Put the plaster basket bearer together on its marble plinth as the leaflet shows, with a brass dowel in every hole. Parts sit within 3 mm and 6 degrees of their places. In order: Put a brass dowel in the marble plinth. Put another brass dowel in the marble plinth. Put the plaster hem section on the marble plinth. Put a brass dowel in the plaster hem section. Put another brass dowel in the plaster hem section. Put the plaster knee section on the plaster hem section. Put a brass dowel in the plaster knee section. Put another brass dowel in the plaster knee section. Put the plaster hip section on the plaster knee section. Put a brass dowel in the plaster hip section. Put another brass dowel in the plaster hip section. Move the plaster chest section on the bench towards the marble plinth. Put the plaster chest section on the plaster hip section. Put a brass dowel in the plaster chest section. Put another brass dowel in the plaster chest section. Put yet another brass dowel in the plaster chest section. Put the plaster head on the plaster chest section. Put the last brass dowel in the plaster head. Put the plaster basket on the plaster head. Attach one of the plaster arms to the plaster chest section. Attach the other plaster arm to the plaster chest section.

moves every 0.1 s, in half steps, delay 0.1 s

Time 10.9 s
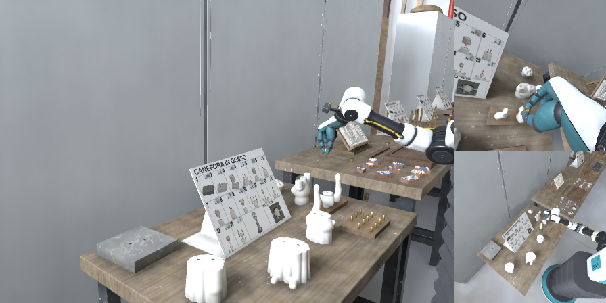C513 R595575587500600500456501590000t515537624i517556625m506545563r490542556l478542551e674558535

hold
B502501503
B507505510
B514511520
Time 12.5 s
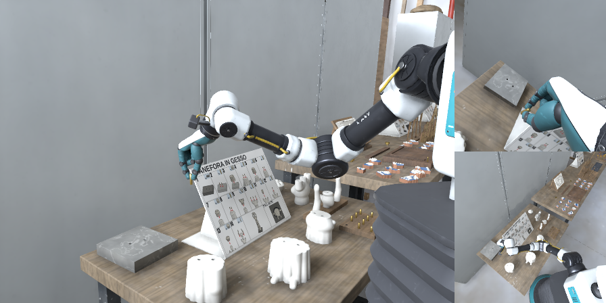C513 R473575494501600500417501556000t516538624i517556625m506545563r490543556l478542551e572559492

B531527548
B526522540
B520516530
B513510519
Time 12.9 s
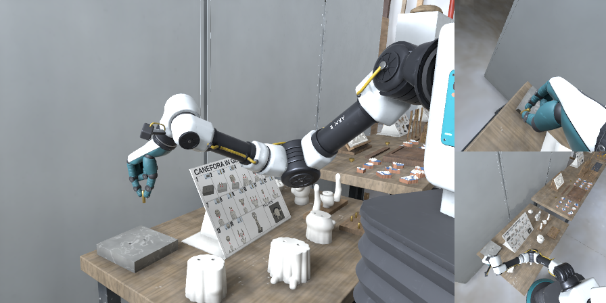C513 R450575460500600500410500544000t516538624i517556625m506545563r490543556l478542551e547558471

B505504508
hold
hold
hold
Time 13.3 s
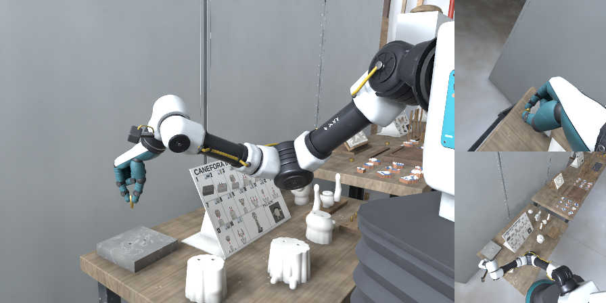C513 R447575455500600500409500542000t516538624i517556625m506545563r490543556l478542551e542558466

hold
hold
hold
hold
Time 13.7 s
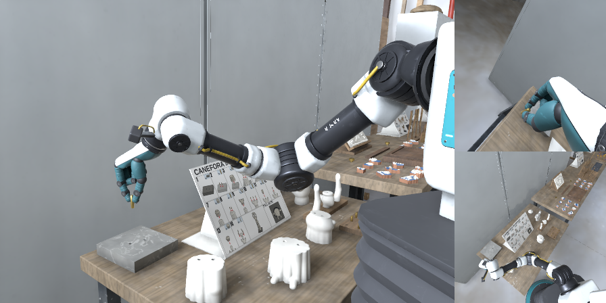C513 R447575454500600500409500542000t516538624i517556625m506545563r490543556l478542551e541558465

hold
hold
R502502498e500504504
R502514496e500516504
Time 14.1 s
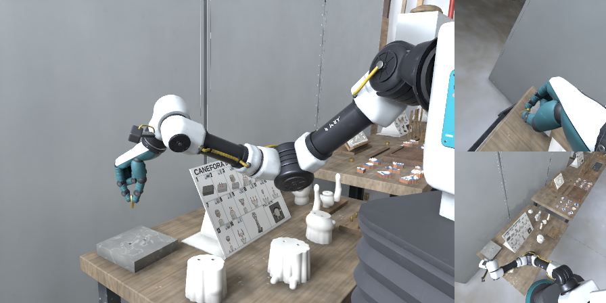C513 R447575455500600500409500542000t516538624i517556625m506545563r490543556l478542551e541558465

R502530496e500530506
R500542498e500540508
R500552500e502546508
R502554500e502546508
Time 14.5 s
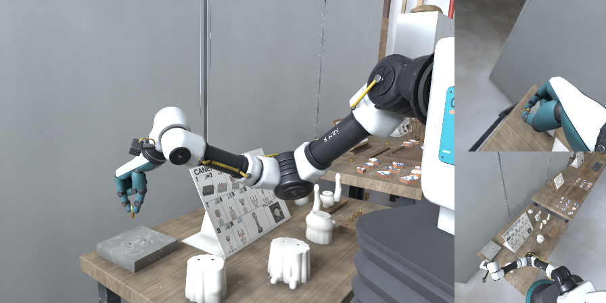C513 R447583454500600500409500542000t516538624i517556625m506545563r490543556l478542551e542564465

R502544498e501540510
R502538498500500500500e499538510
R502538498e497536512
R502540498e499536512
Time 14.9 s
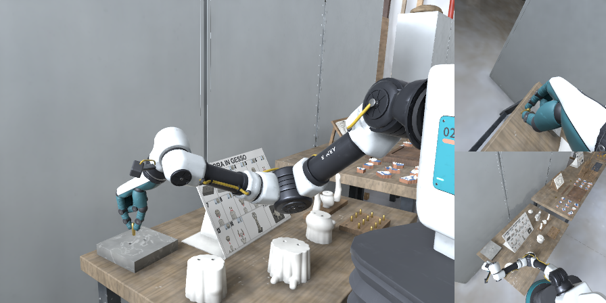C513 R447594455500600500409500542000t516538624i517556625m506545563r490543556l478542551e542574466

R502540498e499536512
R502536498e499532514
R502538498e499532514
R502538498e499530516
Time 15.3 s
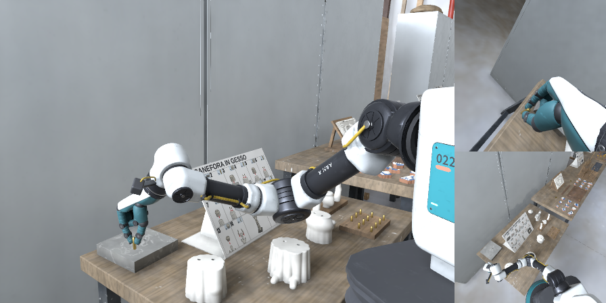C513 R447603455500600500409500542000t516538624i517556625m506545563r490543556l478542551e542581468

R502536498e499528518
R502532498e499526520
R502526498e497520524
R500514498e496510526
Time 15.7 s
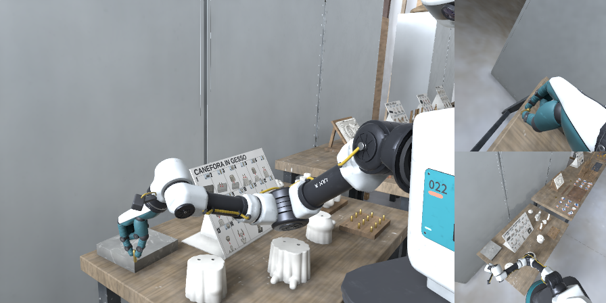C513 R447610454500600500409500542000t516538624i517556625m506545563r490543556l478542551e542588471

hold
R502494498
hold
hold
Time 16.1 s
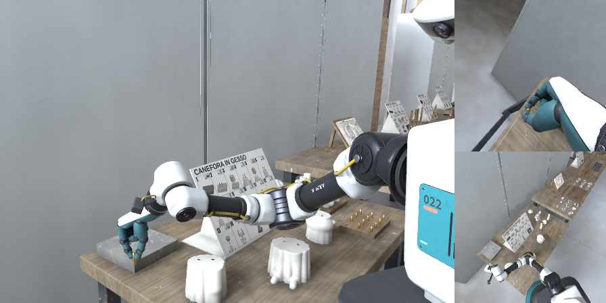C513 R447612454500600500409500542000t516538624i517556625m506545563r490543556l478542551e541589474

hold
R493504522500504498500
R483508547502508498500
R475512575502512496500
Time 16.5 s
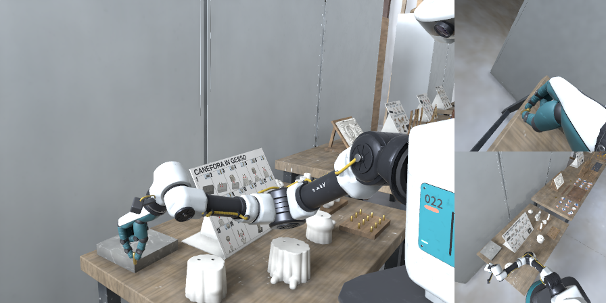C513 R446613457501600500410501543000t516538624i517556625m506545563r490543556l478542551e541589474

R474516593500514496500
R473514609500516496500
R475514617500518496500
R477516621500518498500
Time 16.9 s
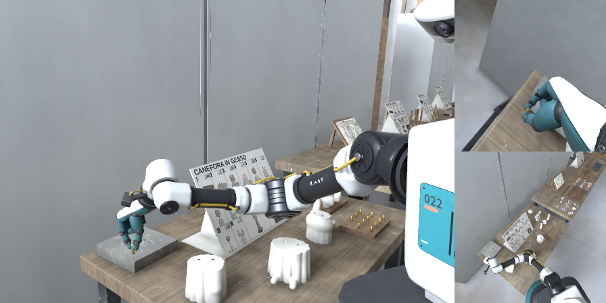C513 R440616477505600500415504552000t516538624i517556625m506545563r490543556l478542551e539583478

R483516621500518502500
R489516622502518502500
R495514622504516504500
R501510612504514504500
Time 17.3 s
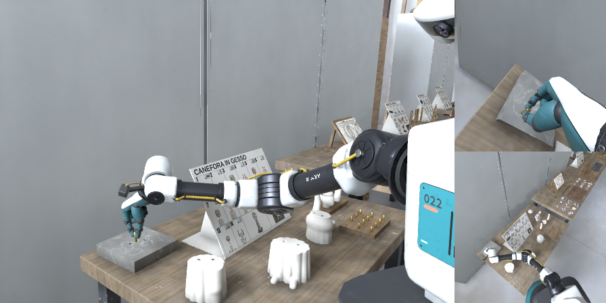C513 R436620502505600499422505563000t516538624i517556625m506545563r490543556l478542551e534580477

R506504603504514506500
R509504577502510506500
R511510553502506506500
R508522529502504504500
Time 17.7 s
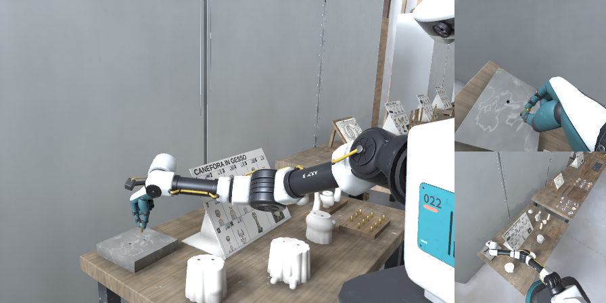C513 R436622522501600499427502569000t516538624i517556625m506545563r490543556l478542551e530577476

R503528510
R502520498
hold
hold
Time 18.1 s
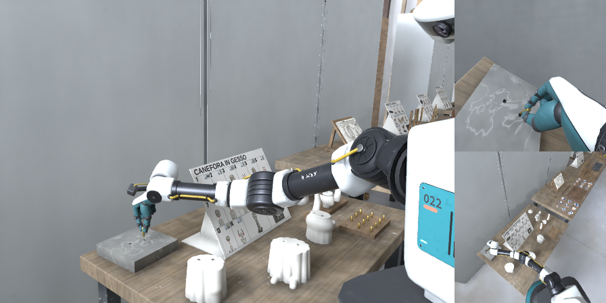C513 R436627525500600500428501570000t516538624i517556625m506545563r490543556l478542551e528578474

hold
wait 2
R506494496
R508494496
hold
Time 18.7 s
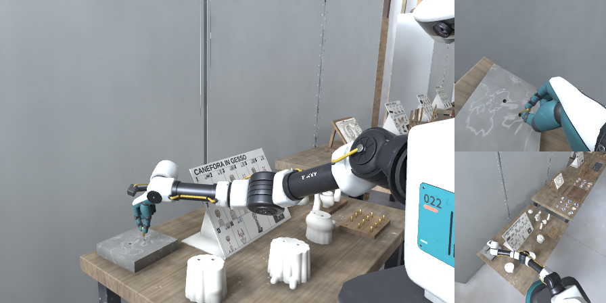C513 R436627524500600500428500570000t516538624i517556625m506545563r490543556l478542551e529579474

hold
Rt501508497
hold
hold
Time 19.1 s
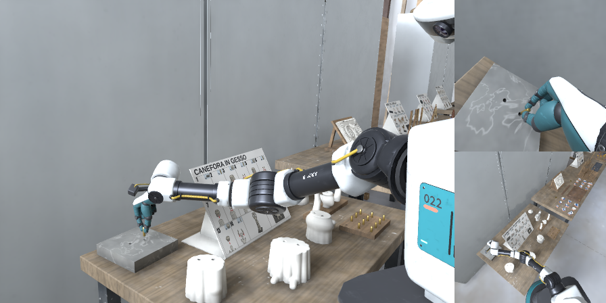C513 R437627524500600500428500570000t516538624i517556625m506545563r490543556l478542551e530579475

R506500498504500502500
R506504500510500503500
R508506500512500505500
R506506498510500505500
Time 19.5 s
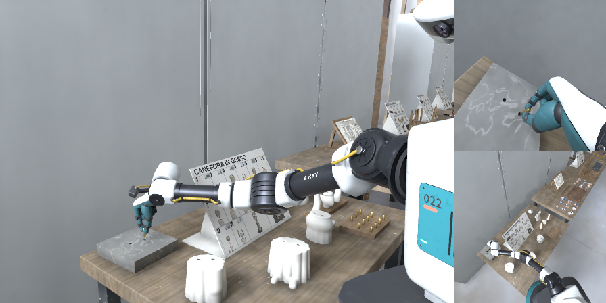C513 R437628525499600503428497570000t515537624i517556625m506545563r490543556l478542551e531579475

R506508498506500502500
R504508496
R504508496
R504506498
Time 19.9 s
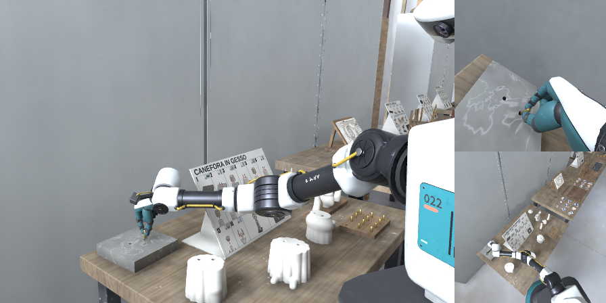C513 R437630525498600507428493570000t515537624i517556625m506545563r490543556l478542551e533581475

R504506498
R504508498
R504508498
R504508498
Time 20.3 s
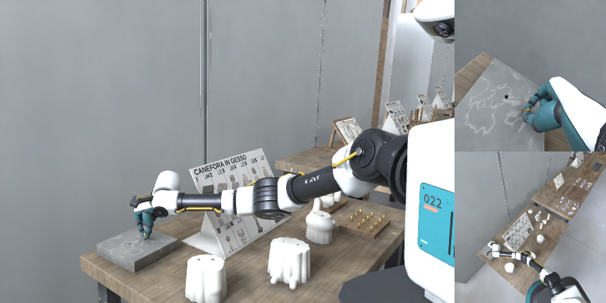C513 R437633525498600507428493569000t515537624i517556625m506545563r490543556l478542551e532582474

R504508498
R504496498
hold
hold
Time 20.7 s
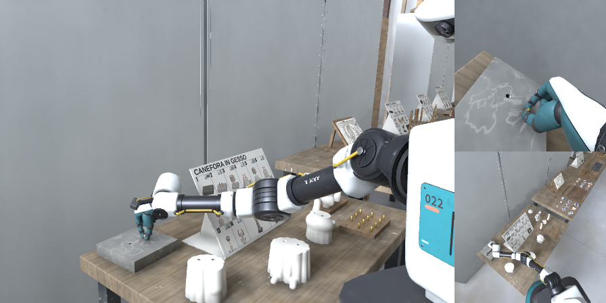C513 R437634525497600507428493569000t515538623i517556625m506545563r490543556l478542551e532583473

hold
hold
hold
R504494496t502506499i501493498
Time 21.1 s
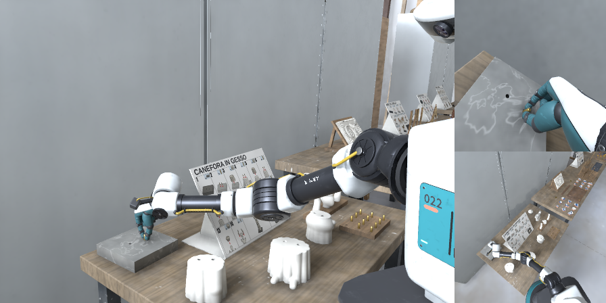C513 R437634525498600507428493569000t515538623i517556625m506545563r490543556l478542551e532583473

Rt501502499i500497499
R504492498t500499500i500501500
R504488500t500497500i500503500
R504468498t500496500i500505500
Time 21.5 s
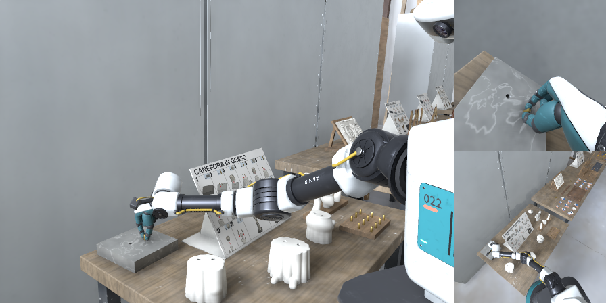C513 R437633525497600507428493569000t515536624i517557625m506545563r490543556l478542551e532583474

R504450496t500491500i499509500m500500502r500498504l500500502
R503440484t500493500m500499507r500499504l501498505
R500446466498498498500i499505500m500499505r500497504l501497505
R498450438i499502500m500499507r500499505l501498505
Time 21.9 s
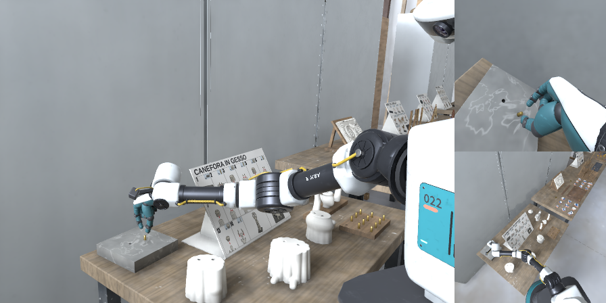C513 R437625523498600507428493569012t515528624i516565625m506544567r490541560l478541554e534579477

R499448412496496496500m500500505r500499505l500500503
R505440392494494496500t500500501m500500505l500500502
R511432384494494496500r500500502l500500502
R517428381496492496500r500500501
